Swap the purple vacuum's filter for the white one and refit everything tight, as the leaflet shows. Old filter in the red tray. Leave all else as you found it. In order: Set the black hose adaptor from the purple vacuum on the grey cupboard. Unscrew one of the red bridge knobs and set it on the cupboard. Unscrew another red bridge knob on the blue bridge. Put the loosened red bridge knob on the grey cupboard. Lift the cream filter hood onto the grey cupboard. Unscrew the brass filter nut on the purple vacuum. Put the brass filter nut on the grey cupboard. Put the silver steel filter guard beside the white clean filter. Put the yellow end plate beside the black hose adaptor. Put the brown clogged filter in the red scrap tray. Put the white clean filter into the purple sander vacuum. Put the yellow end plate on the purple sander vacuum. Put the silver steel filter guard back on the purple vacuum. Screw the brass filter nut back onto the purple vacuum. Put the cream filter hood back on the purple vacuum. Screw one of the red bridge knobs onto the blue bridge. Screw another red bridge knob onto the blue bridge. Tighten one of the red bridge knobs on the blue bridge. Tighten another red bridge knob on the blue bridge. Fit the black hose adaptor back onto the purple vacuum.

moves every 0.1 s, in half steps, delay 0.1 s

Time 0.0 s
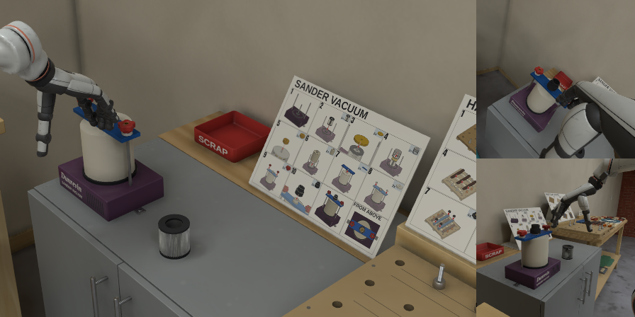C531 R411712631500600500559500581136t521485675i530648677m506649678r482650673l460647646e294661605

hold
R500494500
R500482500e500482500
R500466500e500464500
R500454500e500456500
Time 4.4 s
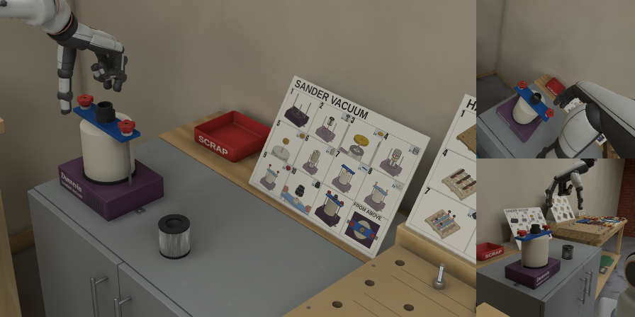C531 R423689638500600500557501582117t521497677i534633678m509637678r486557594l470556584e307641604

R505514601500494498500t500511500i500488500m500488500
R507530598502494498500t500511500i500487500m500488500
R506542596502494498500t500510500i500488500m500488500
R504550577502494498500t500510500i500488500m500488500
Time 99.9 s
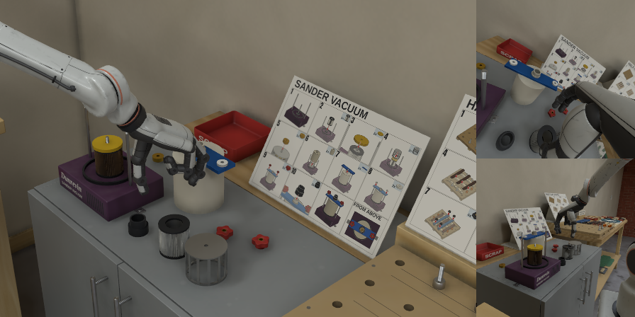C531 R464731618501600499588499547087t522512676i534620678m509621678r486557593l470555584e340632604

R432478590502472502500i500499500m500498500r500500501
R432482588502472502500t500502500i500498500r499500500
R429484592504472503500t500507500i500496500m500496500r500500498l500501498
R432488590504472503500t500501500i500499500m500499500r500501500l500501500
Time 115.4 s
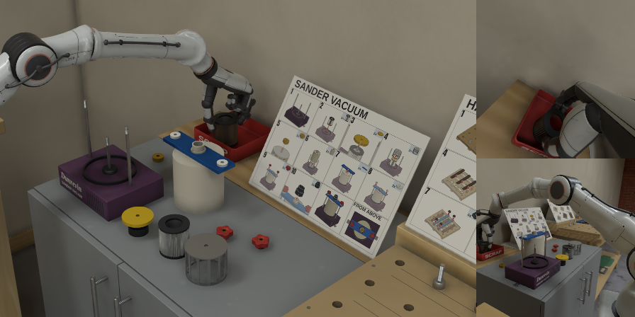C531 R496755731500600500580500559063t522524676i534608678m509608677r486560580l469560572e389676648

R498504498
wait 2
Rt500507500i500496500m500496500
Rt500499500i500499500m500499500
R498496500i500501500m500501500
R498492500t500499500i500502500m500502500
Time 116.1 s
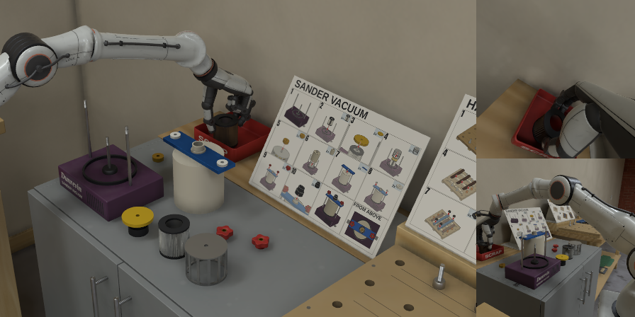C531 R496756730500600500581500559065t522522677i534608678m509609678r486560580l469560572e389676648

R498476500t500499500i500503500m500503500
R498458498t500498500i500503500m500503500
R497438492t500495500i500506500m500506500r500500504l501497503
R494428481500502500500i500506500r500498505l500498504
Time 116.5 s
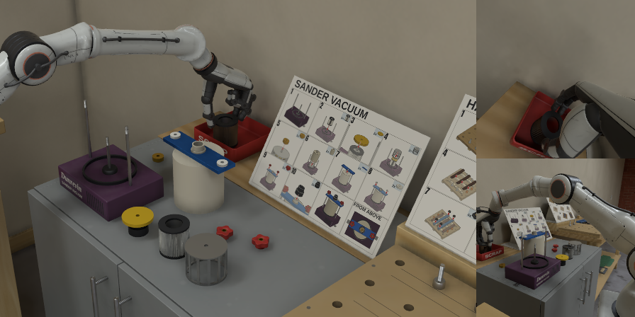C531 R496750730500600500580500559070t521520677i534611678m509612678r486560580l469559572e388675648

R488426456500504500500r500496506l501497508
R481430429500504500500r500498508l500500505
R478440408500506502500l501500503
R477450402500506502500r500501505l501500502
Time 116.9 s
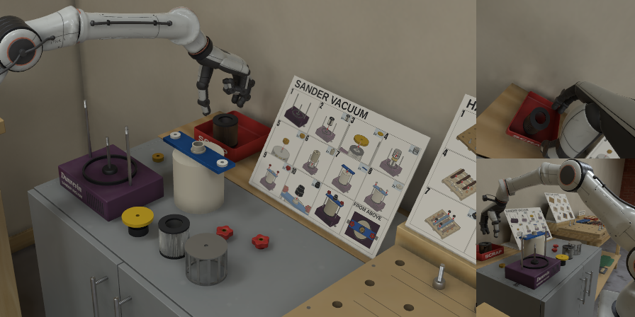C531 R494735719501600500582499557079t521516677i534616678m509616678r486557589l469557580e383664642

R473460398500506502500r500500503l500500502
R474462394498506502500r500500503l500500502
R474468394498506502500l500500502
R474474394498504502500
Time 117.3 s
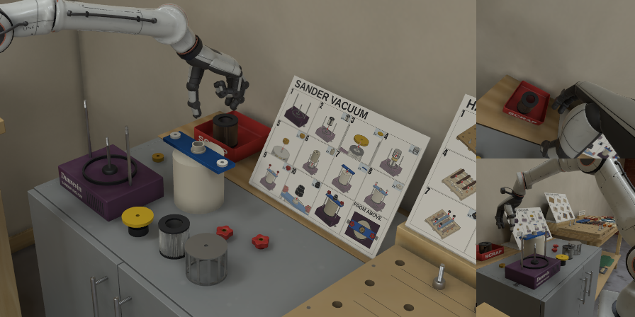C531 R489727697501600501585499553079t521516677i534616678m509616678r486557593l469557582e373649630

R474478394498504502500l501499501
R474480392498506502500l501499501
R474484394500506502500
R472488389500506502500
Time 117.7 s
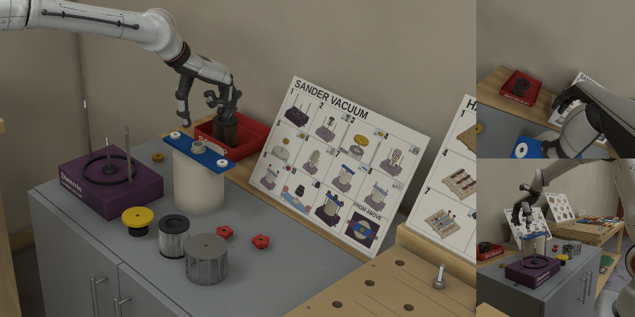C531 R484722674501600501587499550079t521516677i534616678m509616678r486557594l470556584e363640619

R472490391497506504500
R472494389497506504500
R472502389498506502500
R472508389498506502500
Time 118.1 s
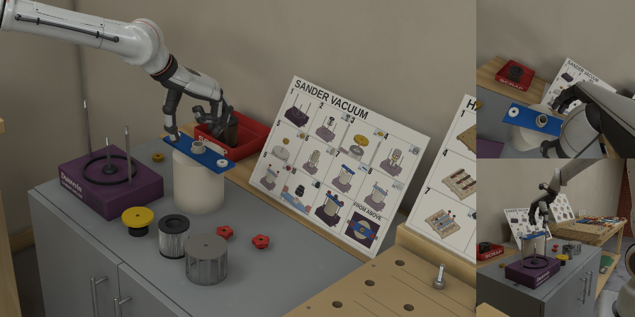C531 R478721647501600501589499545079t521516677i534616678m509616678r486557594l470555584e351635609

R474512394498506502500
R474520394498506502500
R473532396498506502500
R475546400498506502500
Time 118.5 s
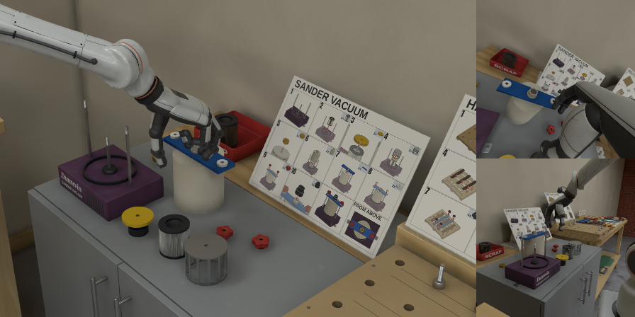C531 R473725627501600501591499542079t521516677i534616678m509616678r486557594l470555584e346633606

R479560415498506502500
R483574429
R488574456498504500500
R491568477
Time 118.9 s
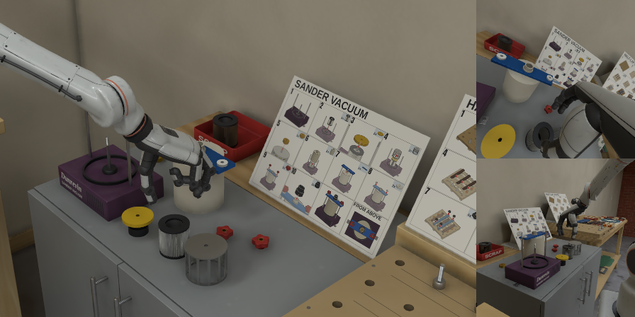C531 R470738610500600501592500539079t521516677i534616678m509616678r486557594l470555584e347633602

R495546491
R498526498
R500510502
hold
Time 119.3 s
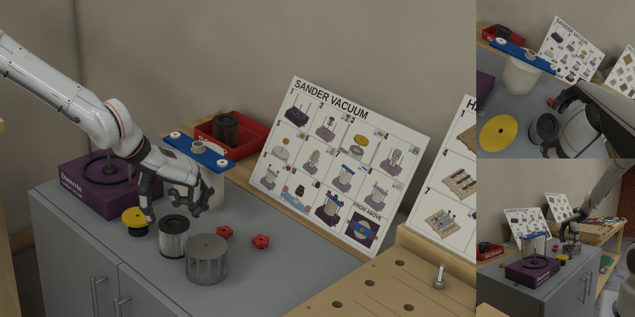C531 R469747608500600500593500537079t521516677i534616678m509616678r486557594l470555584e350634601

R498498500
R498498500
hold
hold
hold
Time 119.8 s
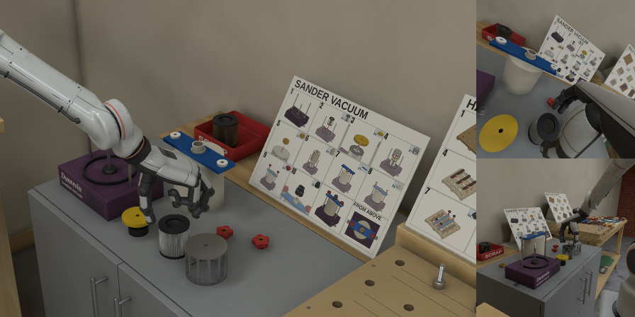C531 R469747608500600500593500537079t521516677i534616678m509616678r486557594l470555584e350634601

hold
R498500502
hold
R500498502
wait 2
R500514500
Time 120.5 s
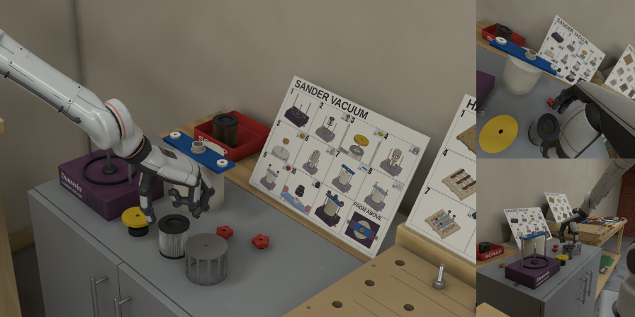C531 R469747609500600500593500537079t521516677i534616678m509616678r486557594l470555584e351634602

R504530499
R502544498
R500546500t500503500i500497500m500497500
R498536502t500505500i500495500m500495500
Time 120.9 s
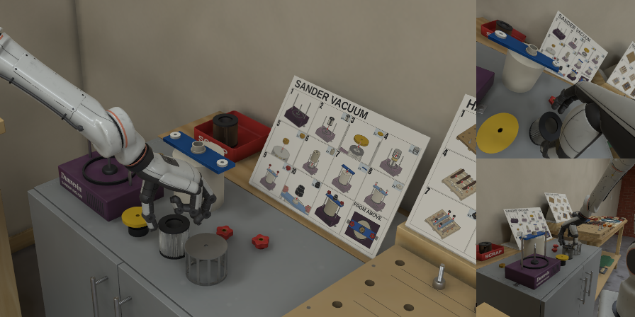C531 R470755608500600500593500538079t521516677i534616678m509616678r486557594l470555584e356636601

R498522502t500505500i500495500m500495500
R498508500t500504500i500495500m500495500
Rt500504500i500495500m500495500
Rt500504500i500495500m500495500
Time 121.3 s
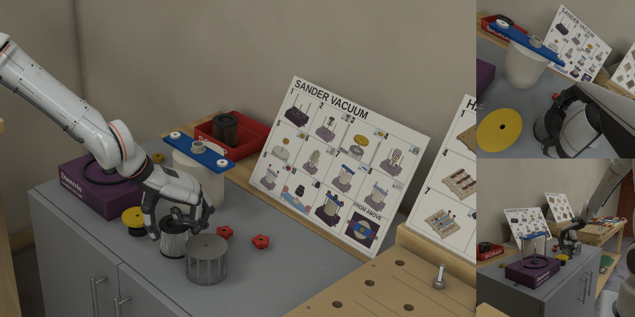C531 R470759608500600500593500537069t522521677i534611678m509611678r486557594l470555584e357637601

Rt500499500i499500500m500499500
Rt500505500i499499500m500498500r500500499
Rt500512499i499496500m500496499r500500496l500501497
R500496500t501516498i500493499m500494498l501501496
R500480500m500493498r500500496
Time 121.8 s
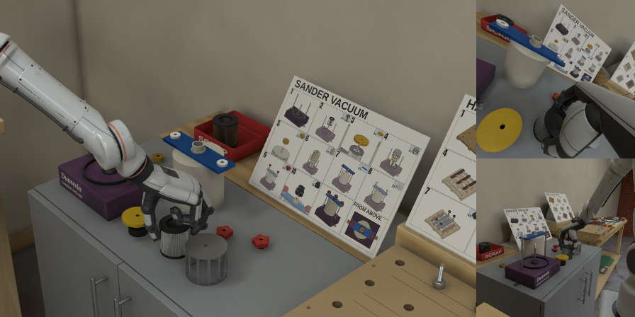C531 R470759608500600500593500537064t522523677i533608678m509608678r486557593l470556583e357637601

R498458502500498500500t501516498i500491499m500491498r500500496l501501497
R496430503500494500500i499491499r500500496l501501497
R493408509500492500500r500500496l500501497
R488396517500490500500r499501496l500501497
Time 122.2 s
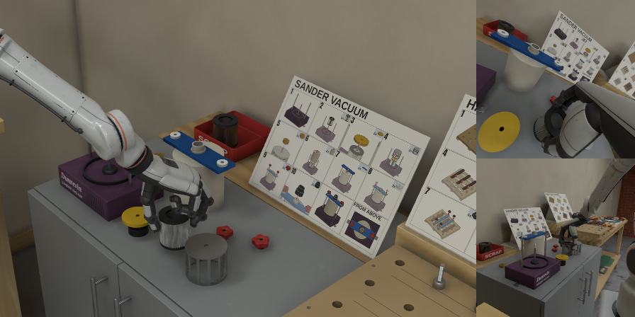C531 R470751609500600500592500539063t522524677i534608678m509608678r486557587l470557578e353635601

R483390524500488502500
R475394533500486502500r500501496l500501497
R470396542502484502500
R463402552502482502500r500501497l500501497
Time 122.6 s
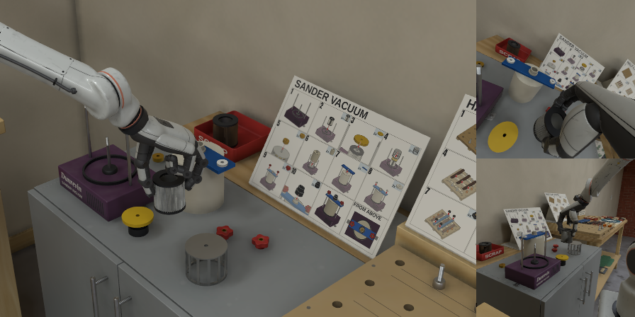C531 R466729613501600500588500547063t522523677i534608678m509608678r486558583l469559575e342632603

R458410559500482500500
R451418568500480500500r499502499
R446428574502480502500
R443438579502478502500
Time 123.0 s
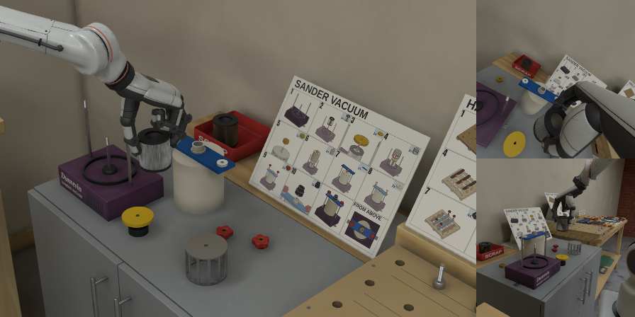C531 R457710625501600499581499558063t522523677i534608678m509608678r486559580l469560572e331631604

R438448585502478502500r500502499
R436462586502478502500
R433474592502476502500
R433492592502476502500
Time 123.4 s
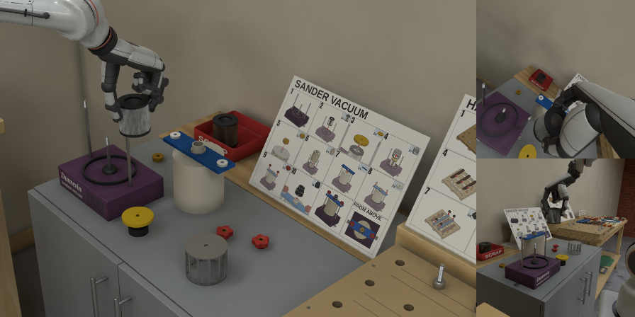C531 R444698643501600499571500570063t522523677i534608678m509608678r486561580l469560572e321631604

R433508592502476502500
R436534584502478502500
R446560574502480502500
R463588550504484503500
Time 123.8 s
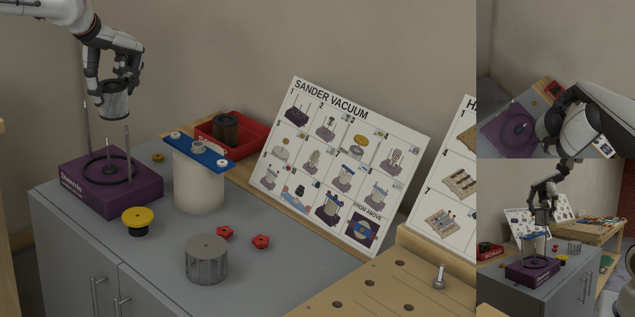C531 R430700661501600499558501581063t522523677i534608678m509608678r486561579l469560572e316631602

R480604526504490501500
R493612507504494501500
R496614501502498500500
R498600498
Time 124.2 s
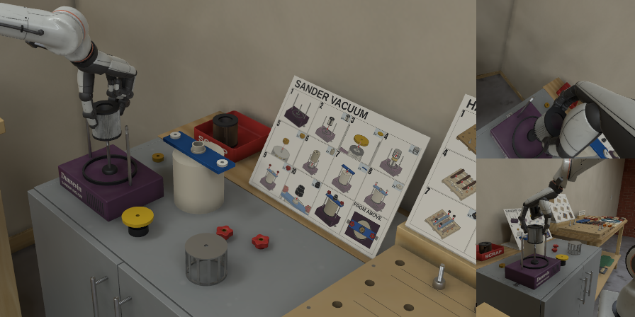C531 R425724669500600500551500586063t522523677i534608678m509608678r486561579l469560572e321631603

R498582498
R500560498
R500542498
R500526498
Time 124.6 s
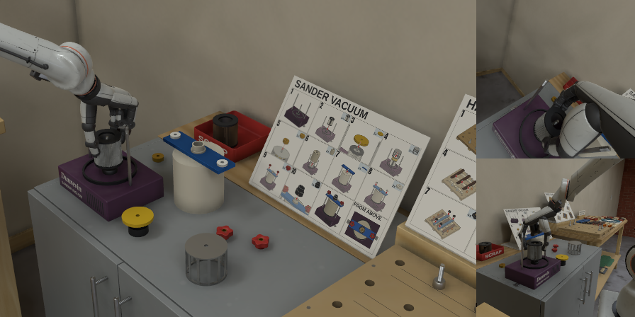C531 R425739669500600500551500586063t522523677i534608678m509608678r486561579l469560572e326631605

R498516500
R498510500
R498508500
hold
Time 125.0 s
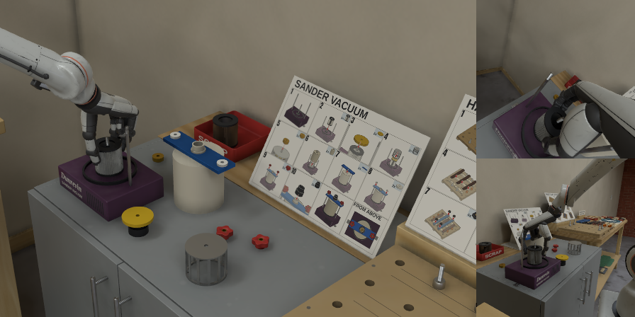C531 R425744669500600500551500586063t522523677i534608678m509608678r486561579l469560572e328631606

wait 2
Rt500508499i500496499m500496499
R500496500t500499500i500499500m500499500
R500494500i500501500m500501500
R500490498t500499500i500502500m500502500
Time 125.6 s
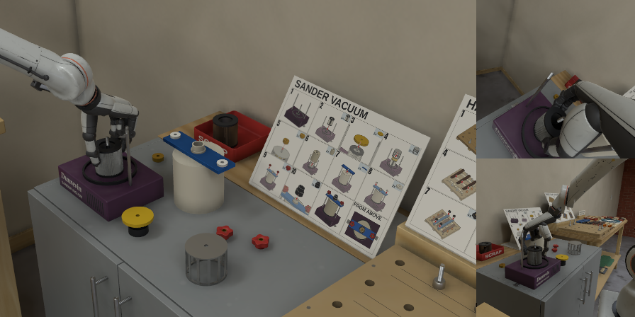C531 R425744669500600500551500586065t521522677i534608678m509608678r486561579l469560572e328631606

R498478498t500499500i500503500m500503500
R500464500t500498500i500503500m500503500
R500452500t500494500i500507500m500507500r500497504l501498504
R500446498t500499500i500502500m500502500r500496505l500498504
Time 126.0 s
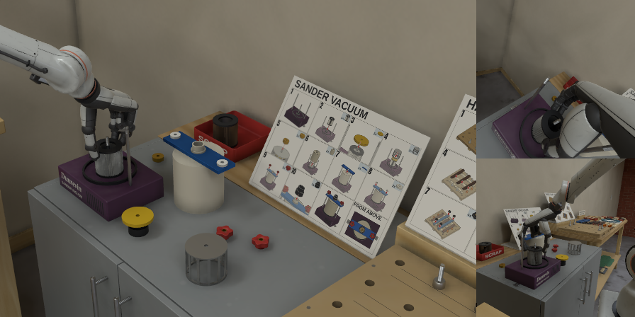C531 R425738669500600500551500586070t521520677i534612678m509612678r486561580l469560572e326631605

R506442487500502500500t500497500i500504500m500504500r500498509l501497508
R514440474500504502500r500499505l500499505
R522434458500506502500r500500503
R530426443500506500500r500500503l500500502
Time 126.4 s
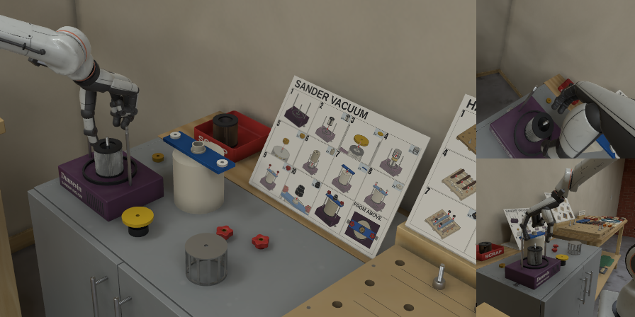C531 R427726665500600500553500585079t521516677i534616678m509617678r486558588l469556580e321631603

R535428432500508500500r500500503l501500502
R538438426500508502500r500500503l501500502
R543454417498510502500r500500503l501500502
R544474413498510502500
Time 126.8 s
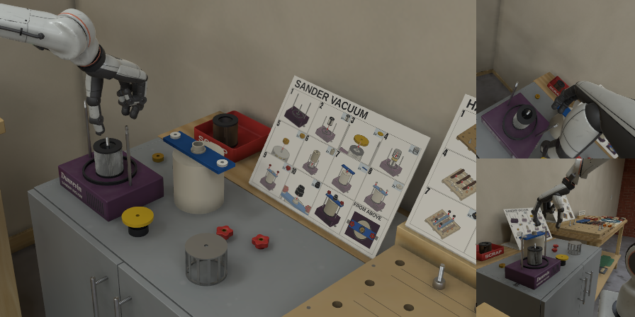C531 R434711650500600501558499582079t521516677i534617678m509617678r486558591l470556582e319631604

R544508415498508502500l500499502
R540540425498508500500
R530570441498508500500
R522590455498508500500
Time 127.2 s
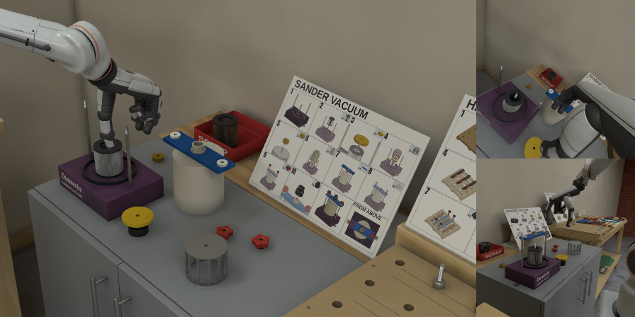C531 R444715633500600501563499578079t521516677i534617678m509617678r486558593l469555584e325631605

R514600468498506500500
R509606477498504500500
R504606486498504498500
R501598494498504498500
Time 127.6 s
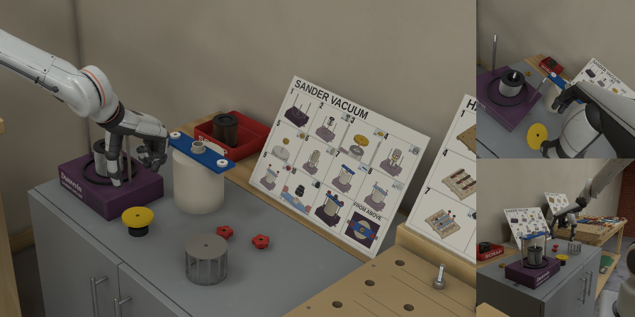C531 R447736627499600501566500575079t521516677i534617678m509617678r486558593l469555584e334631604

R499584496
R498566498498502498500
R498544500
R498526502
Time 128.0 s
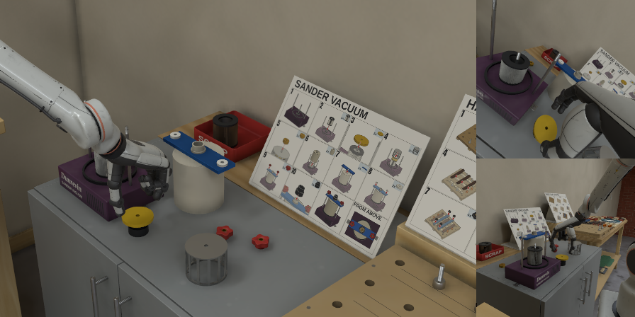C531 R447753626499600500567501574079t521516677i534617678m509617678r486558593l469555584e343632603

hold
hold
hold
R498500500
hold
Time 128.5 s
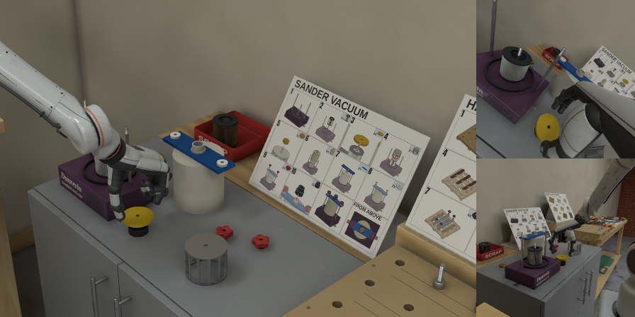C531 R447755626500600500567500574079t521516677i534617678m509617678r486558593l469555584e344633603

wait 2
R498514500
R496528497t500503500i500497500m500497500
R496530497t500505500i500495500m500495500
R498522500i500495500m500495500
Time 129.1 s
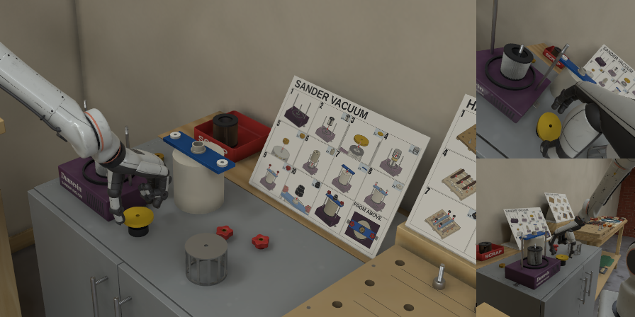C531 R447759626500600500567500574077t521517677i534615678m509615678r486558593l469555584e347633603

R500512500t500504500i500495500m500495500
Rt500504500i500495500m500495500
Rt500504500i500495500m500495500
Rt500499500i500495500m500501500
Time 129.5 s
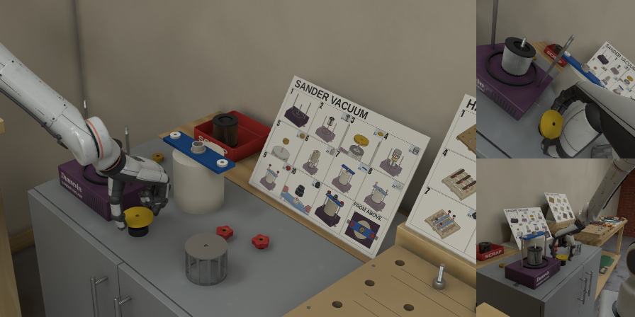C531 R447761626500600500567500574067t521521677i534609678m509610678r486558593l469555584e348634603

Ri500495500m500501500
Rt500504499i500499499m500497499
Rt500510499i499499500m500495499r500500497l501501497
Rt501513499i499497500m499494499r500500496l501501496
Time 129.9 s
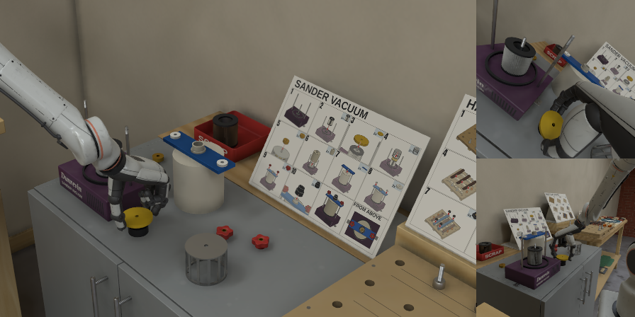C531 R447761626500600500567500574067t521520677i534606678m509610678r486558593l469555584e348634603

R498496500i499496500r500500496
R498482500i500494499m500493499r500500496l501501496
R498462502r500500496
R500436502r500501496l501501497
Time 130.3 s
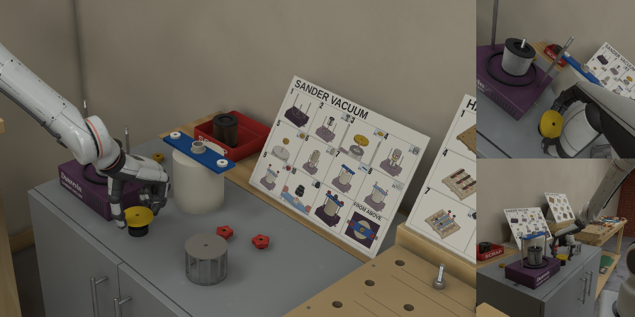C531 R447760626500600500567500574064t522522677i534607678m509609678r486558589l470557580e347633603

R499416504500498500500t500511499r499501496l500501497
R495402507500496500500
R494394511500496502500r499501496l500501497
R492392515502496502500
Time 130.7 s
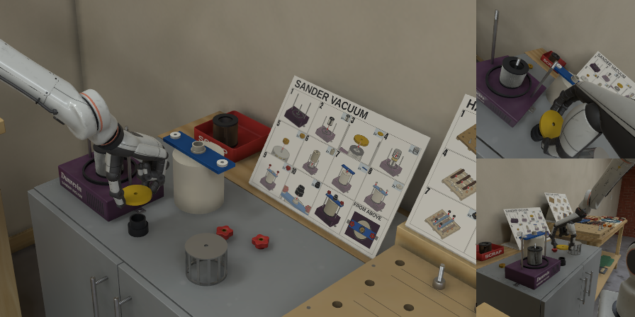C531 R447743626501600500566500575064t522522677i534606678m509609678r486558584l470558576e337631604

R489394523502494502500r500501497l500501497
R484396532500494502500
R480400542500494502500r500502498
R474412557500492502500
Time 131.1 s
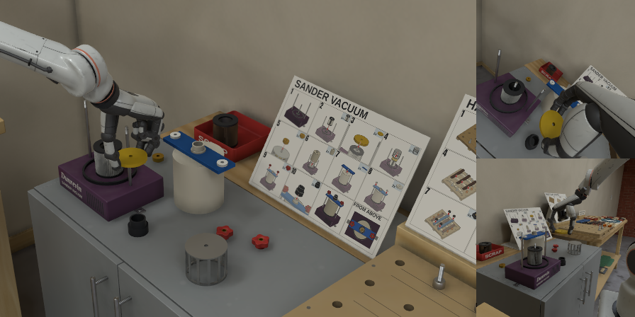C531 R444721631501600500564500577064t522522677i534606678m509609678r486559580l469559573e327631605

R467430570500492500500
R458460585500490500500
R454488591502490502500
R456520591502490502500
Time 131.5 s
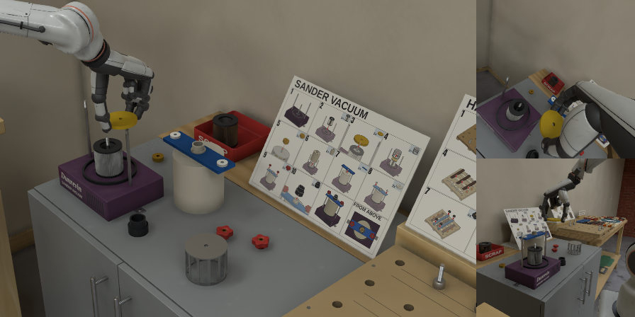C531 R437706645501600499559500581064t522522677i534606678m509609678r486561579l469559572e320631604

R458546585502490500500
R464566572502492500500
R470576557502494500500
R481574538504496501500
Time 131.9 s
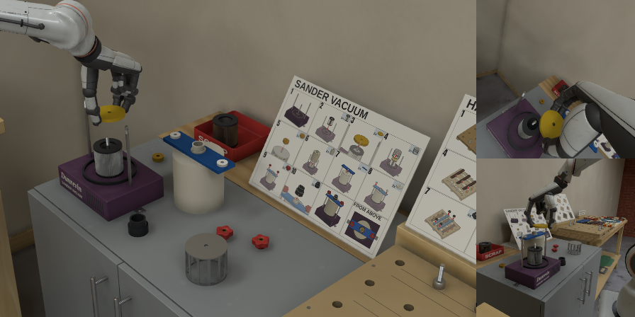C531 R428714664500600499553501585064t522522677i534606678m509609678r486561579l469559572e319631603

R489564521504496501500
R495544507
R498526500
R498512498
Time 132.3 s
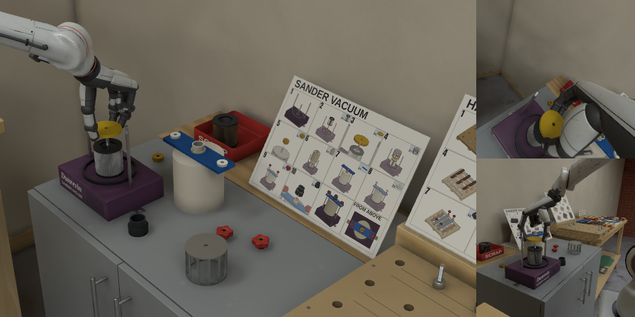C531 R425728669499600499551501586064t521522677i534606678m509609678r486561579l469559572e322631603

hold
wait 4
R500500498
hold
hold
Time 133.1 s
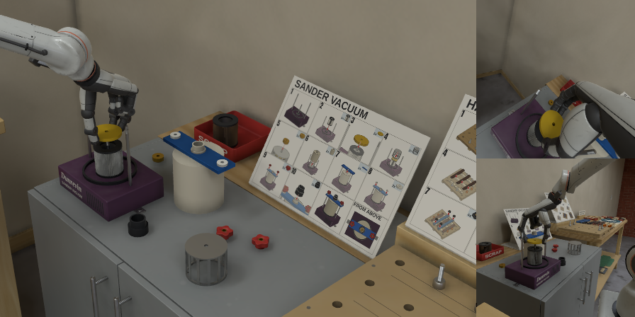C531 R425729669500600500551500586064t522522677i534606678m509609678r486561579l469559572e322631604

hold
R500500500
R500502498
R500506498
R498508498
R498510500
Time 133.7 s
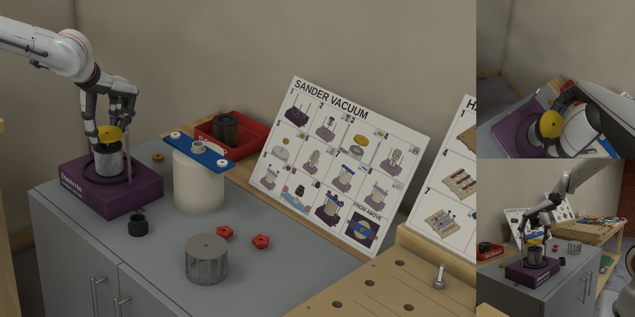C531 R425731669500600500551500586064t522522677i534606678m509609678r486561579l469559572e323631604

R498510500
R500510500
R500510498
R500510498
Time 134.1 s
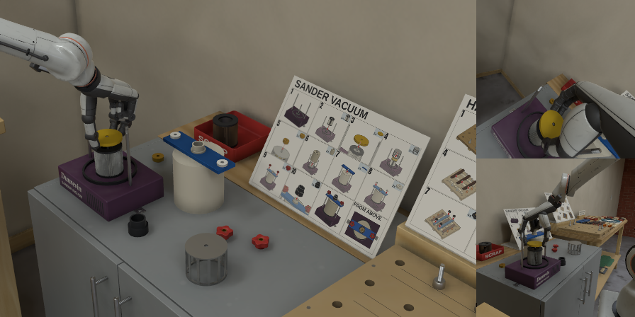C531 R425733669500600500551500586064t522522677i534606678m509609678r486561579l469559572e324631604

R498510500
R498510500
R500510500
R500510498
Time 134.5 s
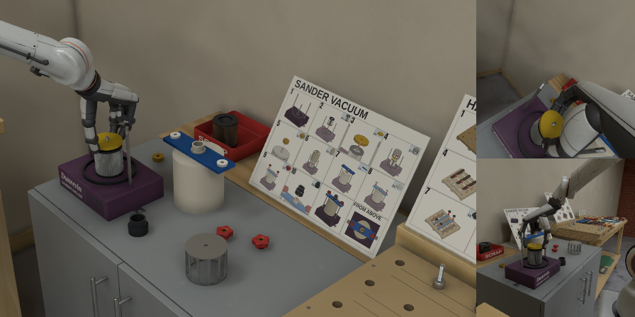C531 R425736669500600500551500586064t521522677i534606678m509609678r486561579l469559572e325631604

R500508498
hold
R498500500
hold
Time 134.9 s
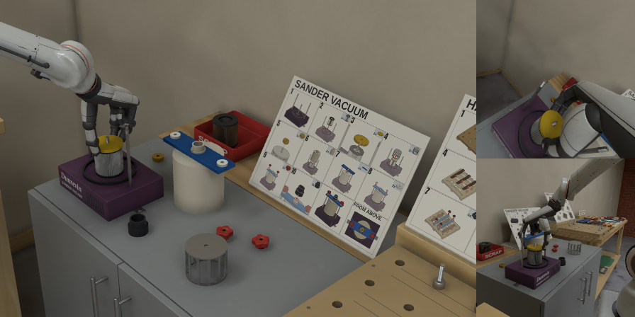C531 R425737669500600500551500586064t521522677i534606678m509609678r486561579l469559572e325631605

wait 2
R500498500t500507499i499497499m500496499
R500496500t500502500i500499500m500499500
R500494500t500499500i500501500m500501500
R500490500t500499500i500502500m500502500
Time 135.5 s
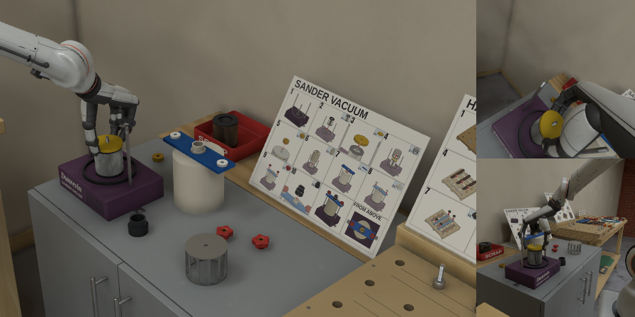C531 R425737669500600500551500586065t521521677i534606678m509609678r486561579l469559572e325631605

R500478498t500498500i500502500m500502500
R501466496t500498500i500503500m500502500
R510458485500506498500t500494500i500508500m500506500r500499502l500499502
R522460471500510500500t500499500i500505500m500502500r500495505l501496504
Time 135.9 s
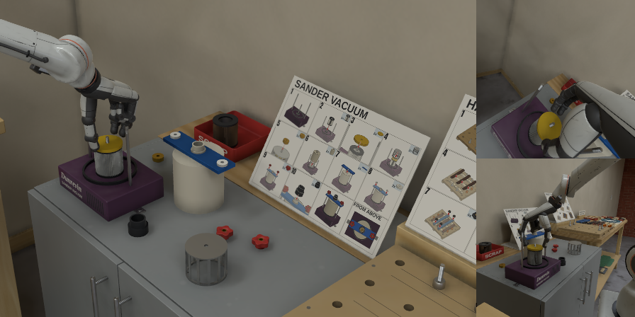C531 R425732669500600500551500586070t521519677i534609678m509611678r486561579l469559572e323631604

R539470447500516500500t500495500i500508500m500506500r500498508l500499506
R556484427500522500500t500491500i500510500m500510500r500499505l501499504
R564494416498526500500t500490500i500511500m500512500r500500503l500501505
R566500412498526502500r500500503l501498506
